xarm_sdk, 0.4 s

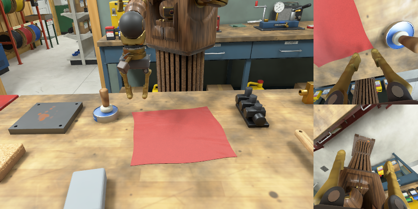R 364 20 296, 0 0 -100, 0 -100 0, 100. L 580 323 78, 2 0 -100, 71 -71 1, 30. Camera 967 849 382, -59 -66 -47, -73 68 -4
right.set_servo_cartesian([364.4, 19.7, 296.4, 179.8, 0.1, 0.0])
right.set_gripper_position(850)
left.set_servo_cartesian([580.0, 323.4, 78.5, 179.3, -0.9, 45.1])
left.set_gripper_position(256)

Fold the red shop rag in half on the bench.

right.set_servo_cartesian([364.5, 19.8, 296.3, 179.9, 0.0, 0.0])
left.set_servo_cartesian([580.9, 328.2, 58.3, 180.0, 0.1, 51.5])
